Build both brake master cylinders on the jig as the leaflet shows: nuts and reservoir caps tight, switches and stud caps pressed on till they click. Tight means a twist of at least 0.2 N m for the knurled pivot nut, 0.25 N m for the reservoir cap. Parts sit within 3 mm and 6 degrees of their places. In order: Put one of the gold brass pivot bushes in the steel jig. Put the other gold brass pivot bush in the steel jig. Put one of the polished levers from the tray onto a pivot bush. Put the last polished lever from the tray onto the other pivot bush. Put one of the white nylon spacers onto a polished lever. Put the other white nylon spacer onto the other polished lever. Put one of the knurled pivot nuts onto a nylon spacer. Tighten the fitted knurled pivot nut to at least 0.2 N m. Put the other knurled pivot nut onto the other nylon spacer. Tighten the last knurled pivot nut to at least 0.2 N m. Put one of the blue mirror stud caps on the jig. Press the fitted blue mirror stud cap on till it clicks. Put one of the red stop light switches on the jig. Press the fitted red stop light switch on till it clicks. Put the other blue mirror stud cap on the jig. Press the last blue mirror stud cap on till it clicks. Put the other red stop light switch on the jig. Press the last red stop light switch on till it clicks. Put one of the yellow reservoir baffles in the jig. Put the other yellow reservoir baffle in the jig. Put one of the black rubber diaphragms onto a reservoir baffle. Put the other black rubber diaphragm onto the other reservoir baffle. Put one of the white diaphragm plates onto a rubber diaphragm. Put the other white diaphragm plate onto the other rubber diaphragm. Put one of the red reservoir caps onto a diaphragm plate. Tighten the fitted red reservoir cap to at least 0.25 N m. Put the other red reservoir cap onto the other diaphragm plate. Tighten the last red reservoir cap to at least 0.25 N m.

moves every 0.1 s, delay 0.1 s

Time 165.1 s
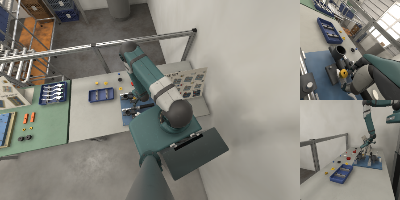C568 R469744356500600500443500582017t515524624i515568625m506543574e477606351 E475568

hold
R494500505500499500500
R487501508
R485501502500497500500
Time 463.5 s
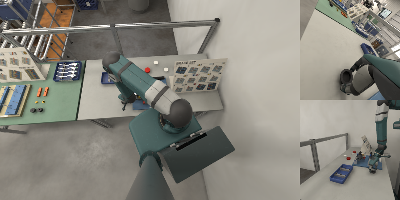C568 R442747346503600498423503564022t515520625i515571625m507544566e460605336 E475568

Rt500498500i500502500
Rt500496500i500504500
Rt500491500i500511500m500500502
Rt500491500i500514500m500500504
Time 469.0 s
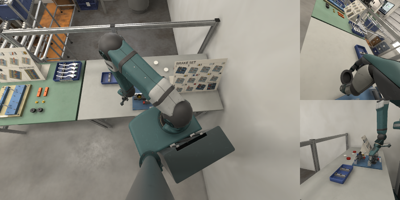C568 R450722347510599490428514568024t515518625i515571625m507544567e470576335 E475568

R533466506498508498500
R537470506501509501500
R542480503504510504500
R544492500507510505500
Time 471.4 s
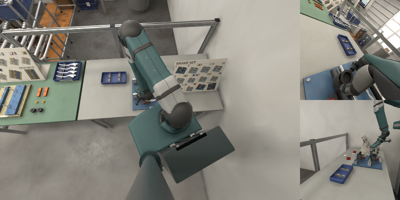C568 R478719348500600500446500584024t515518625i515571625m507544567e482582349 E475568

R500504500
R500505499
R500505499
R500499500t500506499i500494499m500500499
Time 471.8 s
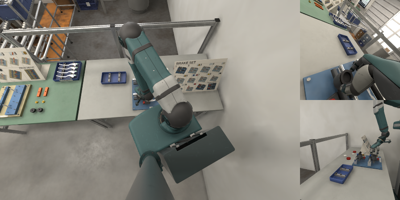C568 R478720348500600500446500584024t515519625i515571625m507544567e482584349 E475568

hold
hold
hold
hold
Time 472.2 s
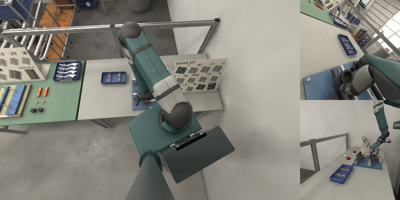C568 R478720348500600500446500584023t515519624i514570625m507544566e482583349 E475568

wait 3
R500501500
hold
R499501500
R499501499500499500500
R500502498
R501502497
R502502497
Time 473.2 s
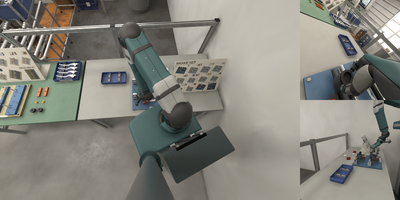C568 R478720348500600500445500584023t514519624i514571625m507544566e482584349 E475568

R502503499499501500500
R503503500
R500500499500499500500
hold
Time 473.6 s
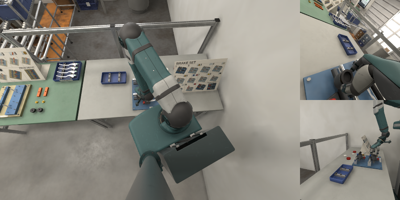C568 R478720348500600500446499584023t515520624i514572625m507544566e482584349 E475568

hold
hold
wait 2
R500496500
R500492500
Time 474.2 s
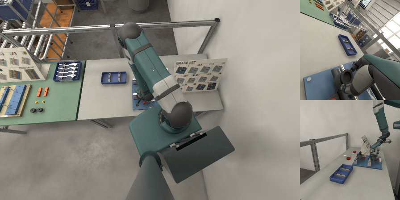C568 R478720348500600501445499584023t515520624i514571625m507544566e482583349 E475568

R500493500500500500500
R500496500
hold
hold
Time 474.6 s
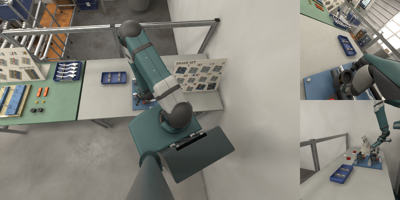C568 R478718348500600501445499584023t515519624i514571625m507544566e482581348 E475568

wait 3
R500501501
R500502501
R501503501
R501503500
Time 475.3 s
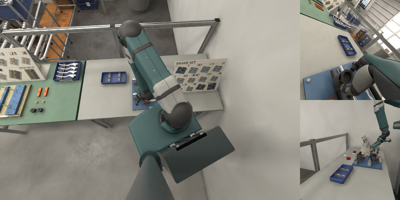C568 R478718348500600501445499584023t515519624i514571625m507544566e482582348 E475568

R500504500
R499504500
R500504500
R500505500
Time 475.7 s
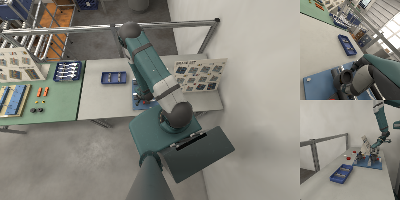C568 R478720348500600501445499584023t515519624i514571625m507544566e482584349 E475568

R501505500
R500500500
hold
hold
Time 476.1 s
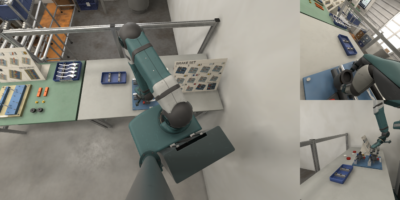C568 R478720348500600501445499584023t515519624i514570625m507544566e482584349 E475568

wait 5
R500501501500501500500
hold
R499501500500500500500
R499502499
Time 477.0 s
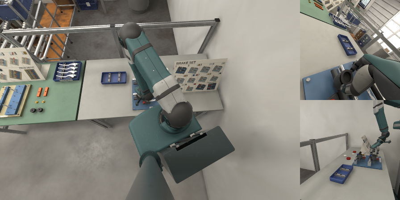C568 R478720349499600501446499584023t515519624i514570625m507544566e482584349 E475568

R499502498
R500503498
R501504498
R500500500500500500500
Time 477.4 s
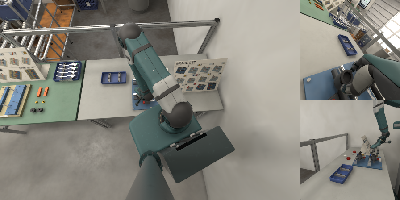C568 R478720348499600501445499584023t514519624i514571625m507544566e481584349 E475568

hold
hold
hold
hold
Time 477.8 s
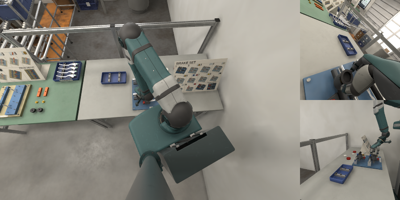C568 R478720348499600501445499584023t514519624i514570625m507544566e482584349 E475568

hold
R500500500
R500496500
R499493500
R500494500
Rt500505500
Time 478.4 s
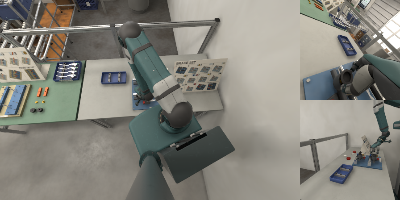C568 R478718348499600501445499584023t515519624i514570625m507544566e482582348 E475568

R500499500t500504500i501496500m500500501
hold
R500499500t500504499
hold
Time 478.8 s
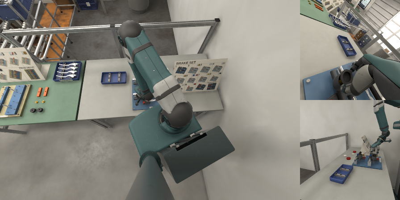C568 R478718348499600501445499584023t514519625i515570626m507544567e482581348 E475568

hold
hold
R501501501
R503502501499501499500
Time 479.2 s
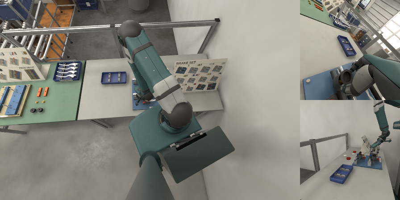C568 R478718348499600501445499584023t514519624i515570626m507544567e482581348 E475568

R504503501
R502503500
R500504500
R500504500
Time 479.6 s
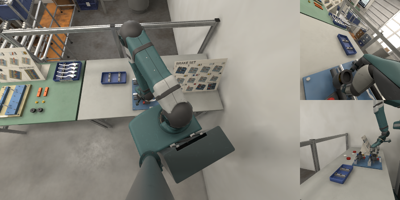C568 R479719348500600500446500584023t514519624i515570626m507544567e483583349 E475568

R500504500
R500504500
R500500500
R501499499
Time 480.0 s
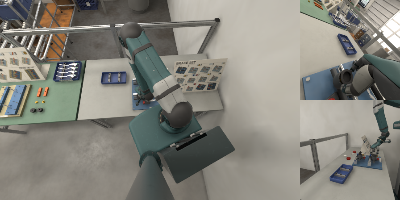C568 R478720349500600500446500584023t514519624i515570626m507544567e482583349 E475568

hold
hold
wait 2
R500497499
R500495499
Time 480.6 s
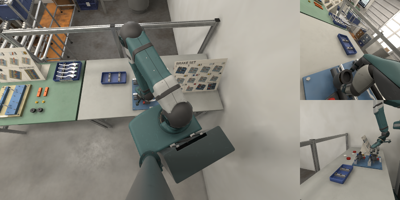C568 R479719348500600500446500584023t514519624i515570626m507544567e483583349 E475568

R500496500
R500498500
hold
hold
hold
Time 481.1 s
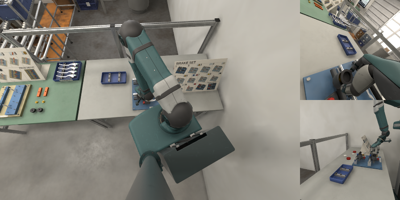C568 R479718348500600500446500584023t514519624i515570626m507544567e483582349 E475568

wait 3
R499501499
R499502499
R500503500
R500504500
R500504500
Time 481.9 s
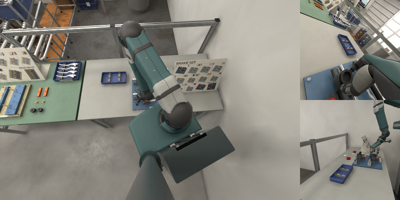C568 R478720348500600500446500584023t514519624i515570626m507544567e482583349 E475568

R500504500t501504500m500500501
R500500500
hold
hold
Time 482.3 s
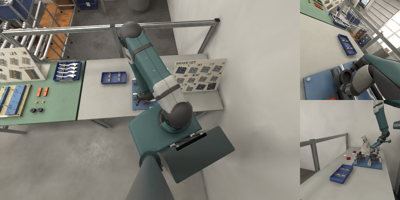C568 R478720348500600500446500584023t515519624i515570626m507544568e482583349 E475568

hold
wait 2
R500498500
R500496500
hold
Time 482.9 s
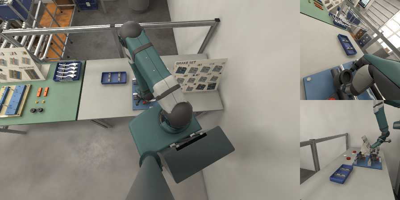C568 R478719348500600500446500584023t515519624i515570626m507544568e483582349 E475568

R500498499
hold
R500499500
hold
hold
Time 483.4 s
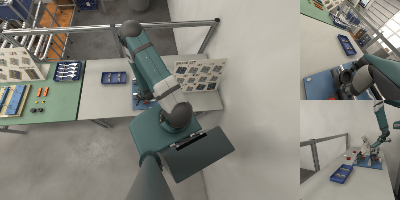C568 R478718348500600500446500584023t515519624i515570626m507544568e483581348 E475568

hold
R500501501
R499502502
R499503501
R499504501
R500505500
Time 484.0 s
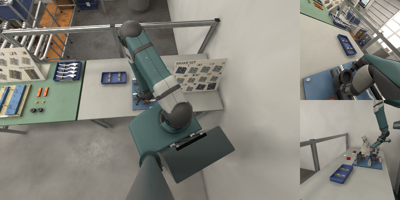C568 R478719349500600500446500584023t515519624i515570626m507544568e482583349 E475568

R500504500
R500505500
R500500500
hold
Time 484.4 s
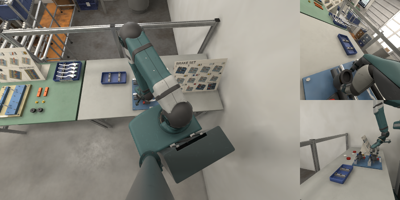C568 R478720349500600500446500584023t515519624i515570626m507544568e482583349 E475568

hold
hold
hold
hold
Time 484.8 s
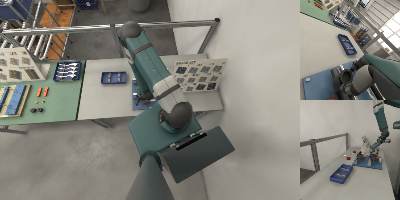C568 R478720349500600500446500584023t515519624i515570626m507544568e482583349 E475568

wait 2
R499501501t501505499i501495499m500500499
hold
R498501500500499500500
R499502498
R500502498
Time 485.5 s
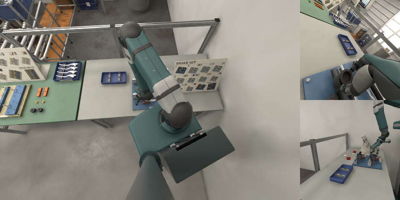C568 R478720349500600500445500584023t514519624i515570625m507544567e482583349 E475568

R501503498
R502503498
R500500500
hold
